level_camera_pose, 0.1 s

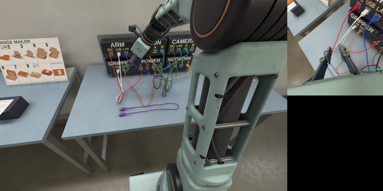R -87 334 547, -55 81 19, 33 0 95, 30. Base. Head -8 45. Camera 559, 0 71 71, 100 0 0
R478583387445581519533500595030 B500500500 E500500

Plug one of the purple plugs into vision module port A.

R480594377442582503507501600030 E500501
